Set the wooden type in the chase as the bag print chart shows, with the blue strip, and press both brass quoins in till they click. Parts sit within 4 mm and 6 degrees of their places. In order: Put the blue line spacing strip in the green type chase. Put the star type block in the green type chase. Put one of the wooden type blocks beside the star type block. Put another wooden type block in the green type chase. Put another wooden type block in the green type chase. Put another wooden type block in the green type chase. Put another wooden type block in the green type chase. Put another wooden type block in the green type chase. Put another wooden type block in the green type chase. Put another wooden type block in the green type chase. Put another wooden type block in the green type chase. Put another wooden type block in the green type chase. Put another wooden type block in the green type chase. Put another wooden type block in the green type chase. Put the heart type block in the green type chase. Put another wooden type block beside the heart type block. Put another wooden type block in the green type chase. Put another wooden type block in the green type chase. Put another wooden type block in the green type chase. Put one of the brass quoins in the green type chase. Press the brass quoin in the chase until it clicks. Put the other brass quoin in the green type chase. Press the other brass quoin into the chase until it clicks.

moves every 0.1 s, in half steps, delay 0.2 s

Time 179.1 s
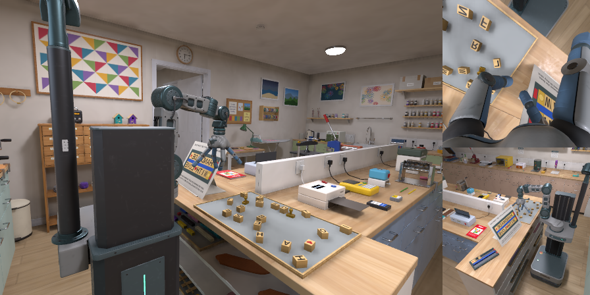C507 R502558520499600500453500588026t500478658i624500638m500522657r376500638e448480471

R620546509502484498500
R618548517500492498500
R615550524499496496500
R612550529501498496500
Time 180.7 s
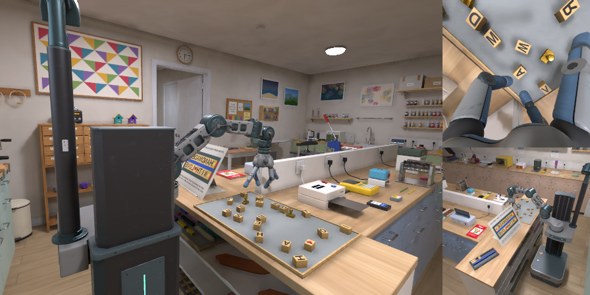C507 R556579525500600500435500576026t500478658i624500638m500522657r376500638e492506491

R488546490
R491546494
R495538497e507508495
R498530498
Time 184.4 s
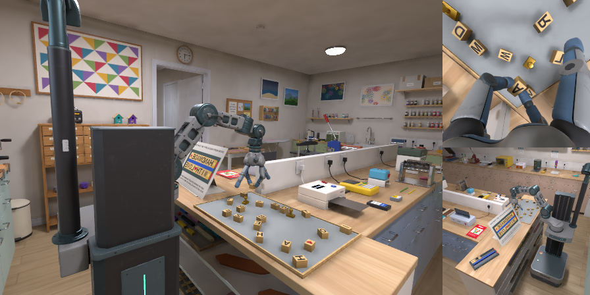C507 R541576521501600500436500577021t500481658i616500645m500520657r382500644e480493485

R387458486498514502500
R388460492498520502500
R386462500500524502500
R384464511498528502500
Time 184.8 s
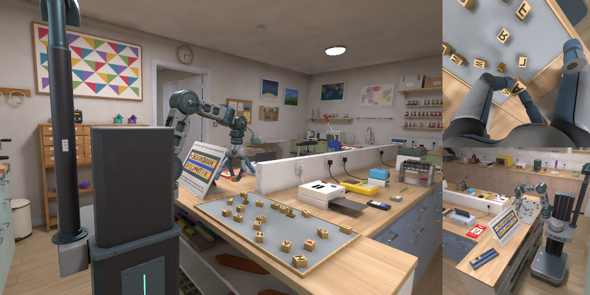C507 R518566517501600500443501582021t500481658i614500646m500520657r382500644e461483475

R385466517498532502500
R389468524498534502500
R391470528500532502500
R402474528501528504500
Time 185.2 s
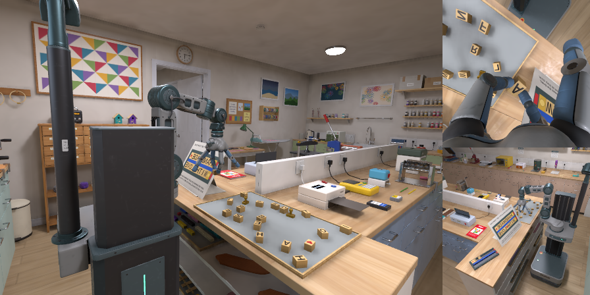C507 R494559518502600500461501592021t500481658i614500646m500520657r382500644e444480468

R417480525499520504500
R441486520498514502500e488506492
R462490514498508502500
R479494506500504502500
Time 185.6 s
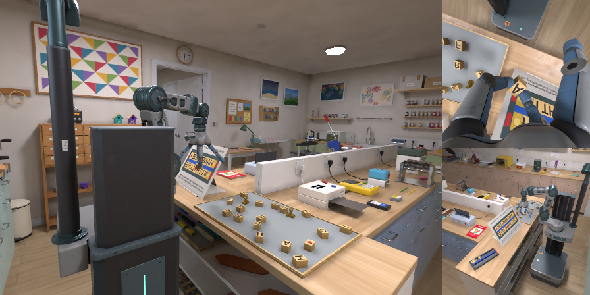C507 R474553524501600500480500598021t500481658i614500646m500520657r382500644e434482463

hold
hold
hold
hold
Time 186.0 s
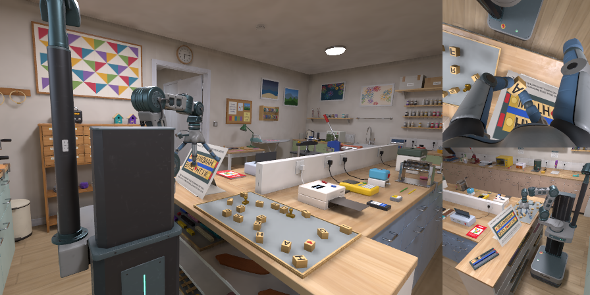C507 R468552525501600500485500599021t500481658i614500646m500520657r382500644e433483462

hold
B502500500
B510500500
R498500502 B522500500
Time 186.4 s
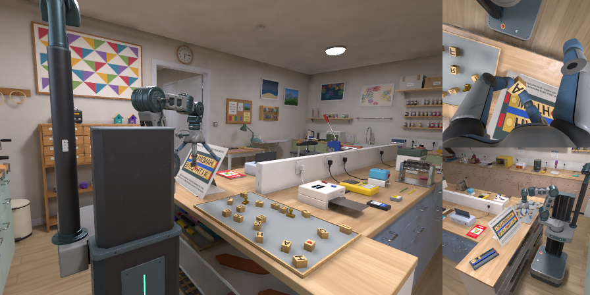C507 R468552525500600500484500599021t500481658i614500646m500520657r382500644e433483463

B534500501
B543500501
B551500501
B558500501
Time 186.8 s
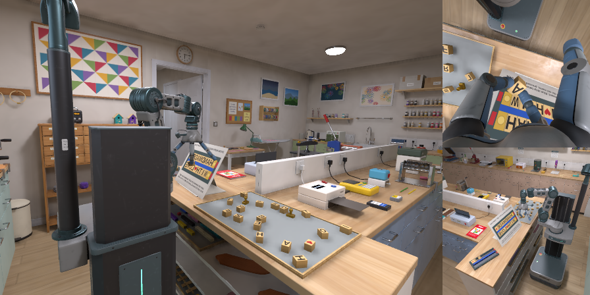C507 R463552533500600500484500599021t500481658i614500646m500520657r382500644e427483470

B562500501
B564500501
B563500501
B561500502
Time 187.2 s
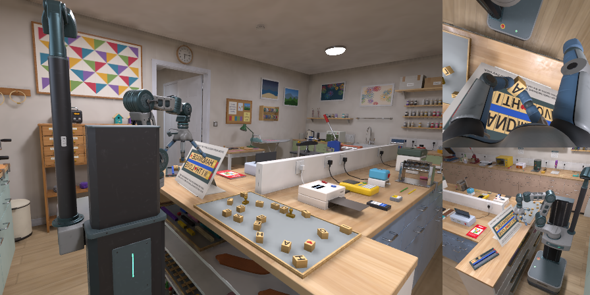C507 R448552553500600500484500599021t500481658i614500646m500520657r382500644e412483490

B557500502
B550500501
B541500501
B531500500
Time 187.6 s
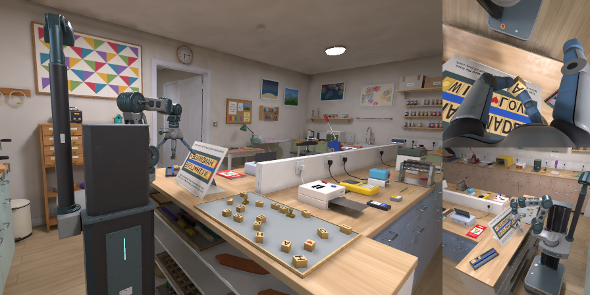C507 R431552574500600500484500599021t500481658i614500646m500520657r382500644e396483511

B520500500
B509500500
hold
hold
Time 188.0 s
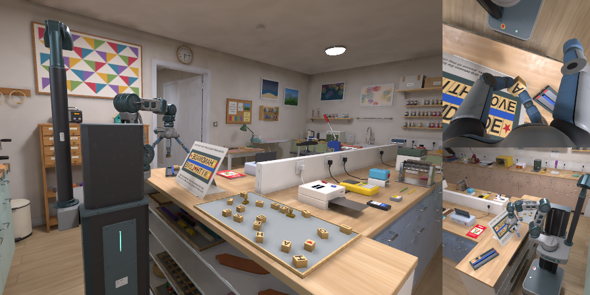C507 R422552586500600500483500599021t500481658i614500646m500520657r382500644e387483523

hold
hold
R494502509500492500500
R486504523500482500500
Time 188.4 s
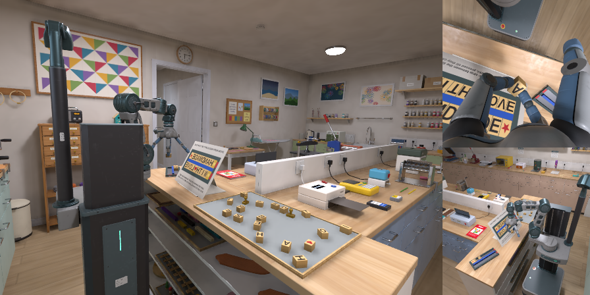C507 R422552586500600500483500599021t500481658i614500646m500520657r382500644e387483523

R474508546500468500500
R464514566500454500500
R459520590500448500500
R459528604500450500500
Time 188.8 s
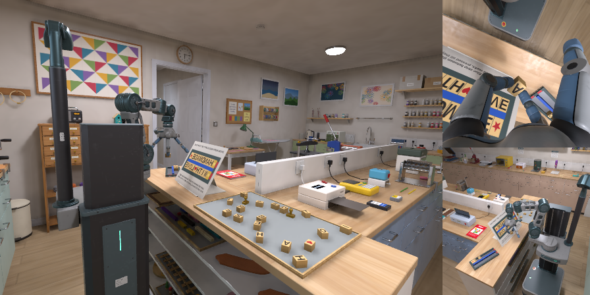C507 R419553591500600500471500596021t500481658i614500646m500520657r382500644e388482526

R473536611502468500500
R488544613
R502552614502508500500
R510556614502520500500
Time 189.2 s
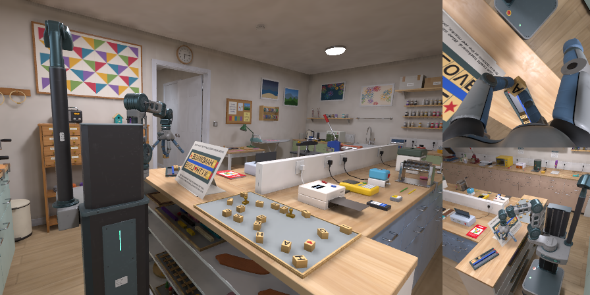C507 R412559612500600499442501581021t500481658i614500646m500520657r382500644e391480544

R514558613502526500500
R516558613502530500500
R518558611504530499500
R519556606504530499500
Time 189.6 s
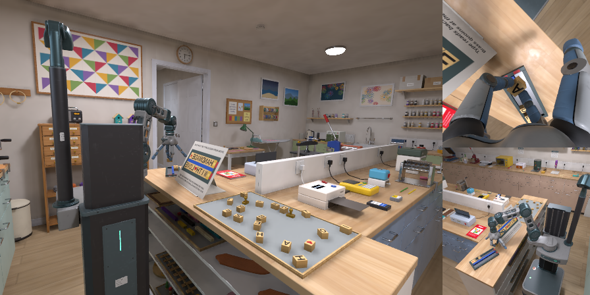C507 R413570636500600499450501587021t500481658i614500646m500520657r382500644e394485569

R518548592504528497500
R515538575502522498500
R510526551502516500500
R508516531504510499500
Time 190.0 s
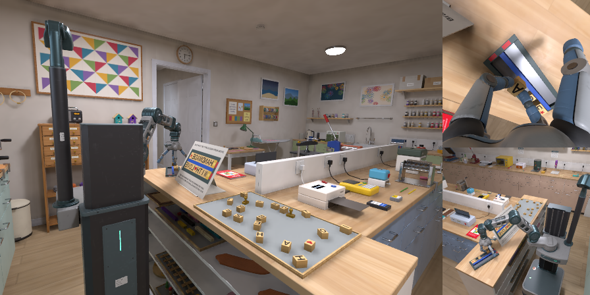C507 R416582657500600499469501595021t500481658i614500646m500520657r382500644e396497591

R505506513
hold
hold
R502500500
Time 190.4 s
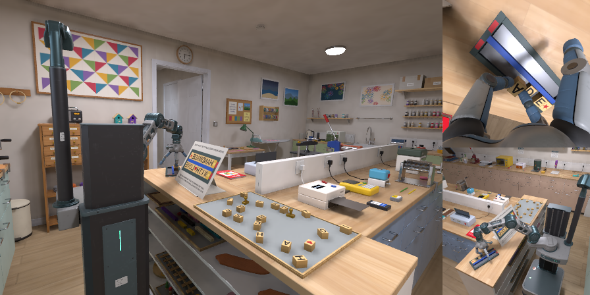C507 R418586665500600500476500597021t500481658i614500646m500520657r382500644e397504598

hold
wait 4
R498498502
hold
hold
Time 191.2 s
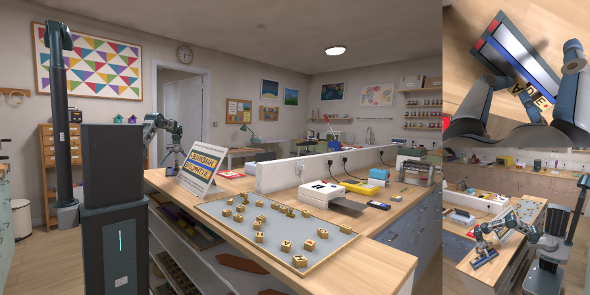C507 R418586665500600500476500597021t500481658i614500646m500520657r382500644e397504598

hold
R502512500
R502522500
R502524500
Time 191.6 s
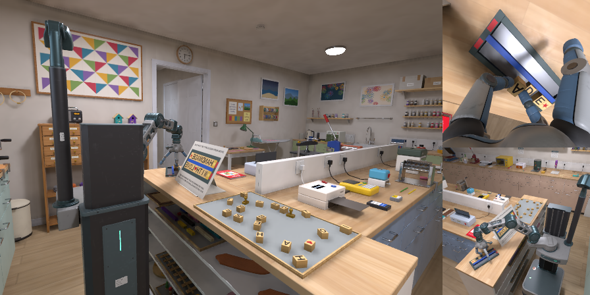C507 R418586665500600500476500597021t500481658i614500646m500520657r382500644e397504598

R500520498
R496512499
R492508500
R494506499
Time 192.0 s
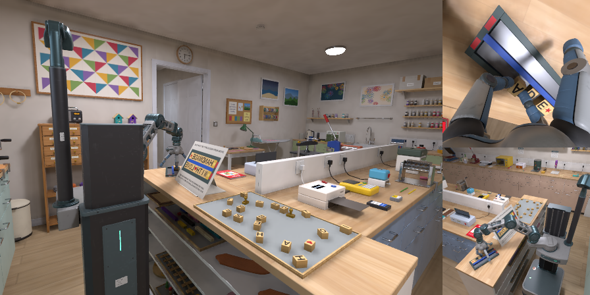C507 R418590665500600500476500597021t500481658i614500646m500520657r382500644e397505599

R498508500
R500512502
R501514506
R498510511
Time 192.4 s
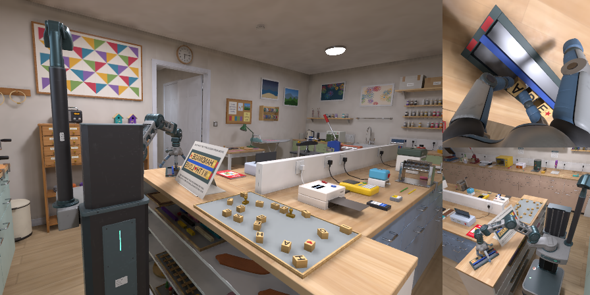C507 R417592665500600500476500597021t500481658i614500646m500520657r382500644e397505599

R495506517
R496504519
R495502517
R496500513
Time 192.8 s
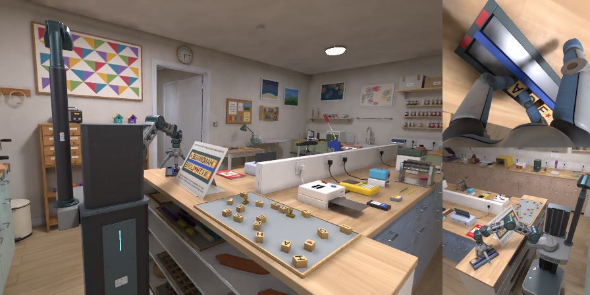C507 R416594667500600500476500597021t500481658i614500646m500520657r382500644e397507601

R498500509
R499500504
hold
hold
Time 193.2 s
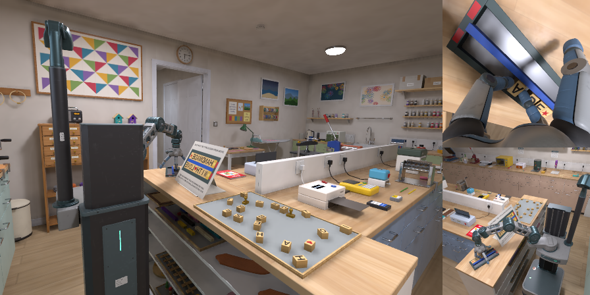C507 R416595670500600500476500597021t500481658i614500646m500520657r382500644e396510603

Rt500502499m500498499
Rt500499500m500499500
Rt500498500m500502500
Rt500496500m500504500
hold
Rt500497500i501500500
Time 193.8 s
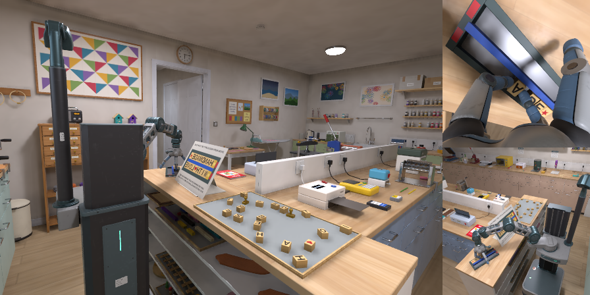C507 R416594670500600500476500597023t500479658i614500646m500521657r382500644e396510604

hold
hold
hold
hold
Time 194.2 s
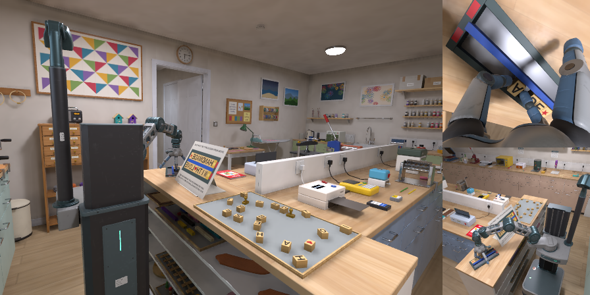C507 R416594670500600500476500597029t500476658i615500646m500524657r382500644e396510604

R500486502i500500499
R500468500498502500500
R497446496i503500497r498500498
R494432491500506500500t500501500i509500493m500499500r494500494
R486434472500518500500t500503499i506500496m500496499r496500496e495460466
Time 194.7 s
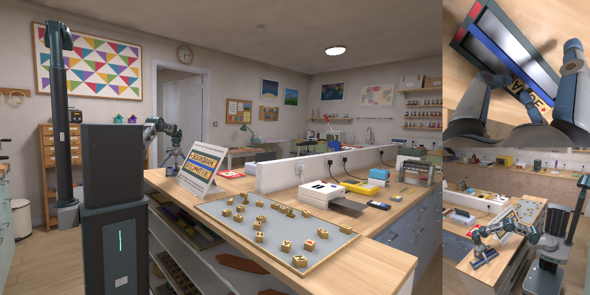C507 R416591671500600500476500597030t500476658i615500645m500524657r382500644e396510603

R474442452500534500500t500501500i506500495m500499500r496500496
R466442429500548500500t500503499i500500499m500497499r500500499
R459438414498556500500t500500501i502500498m500501500r498500498
R466436401498560500500
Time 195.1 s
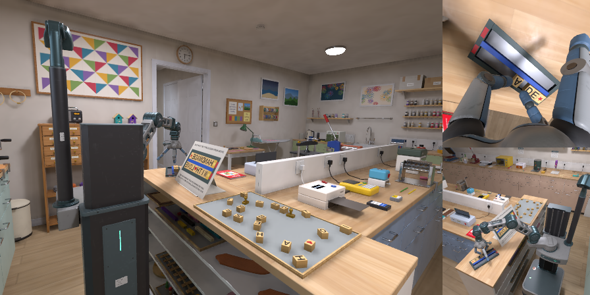C507 R413578665500600500490500599026t500477657i622500640m500522657r378500640e394501596

R479440392498558502500t500499500m500501501r499500499
R500448386498550502500
R522458384498540500500
R541470386496532501500
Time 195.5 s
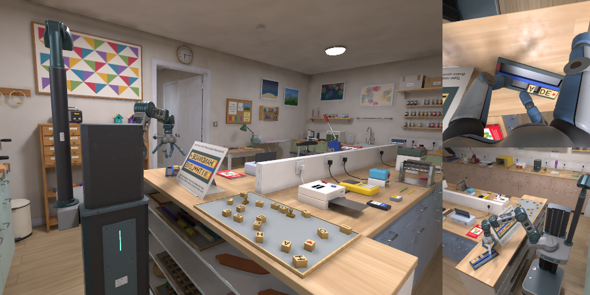C507 R406565646501600501531499595026t500478658i624500638m500523657r376500638e388486576

R551476388496524503500
R560482390498518502500e510492415
R563486396498516500500e507496423
R555488409498512500500e504500440
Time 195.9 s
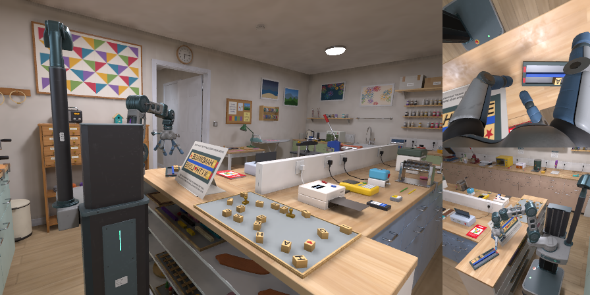C507 R413558622500600501553499585027t500477657i624500638m500523658r376500638e387481555

R545492428498510500500
R531494451
R518496470498504500500
R509498486
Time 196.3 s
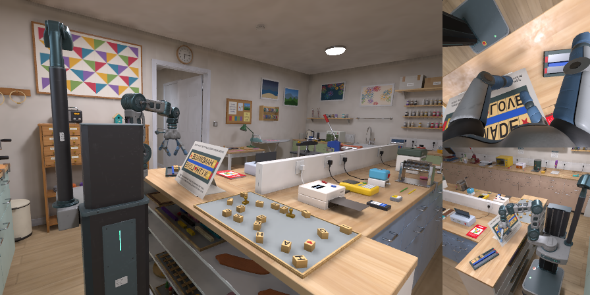C507 R424555603500600501561499579027t500477657i624500638m500523658r376500638e388481541

R503500495
hold
hold
hold
